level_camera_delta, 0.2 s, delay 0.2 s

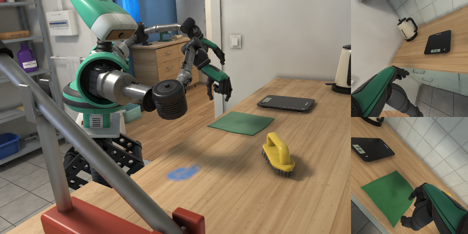R 144 347 1147, -4 100 2, 92 5 -39, 30, tips 15 16 124, 15 77 125, 6 44 74, -10 40 66, -22 39 59. L 159 284 1530, 1 100 -1, -99 1 -17, 96, tips 15 12 123, 21 -106 124, 4 -106 125, -13 -107 122, -28 -104 102. Camera 464, -3 34 94, 100 8 0

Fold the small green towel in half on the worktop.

R540537568501522500501t500501500i500500500r500500500l500500500 L499500499500500500500
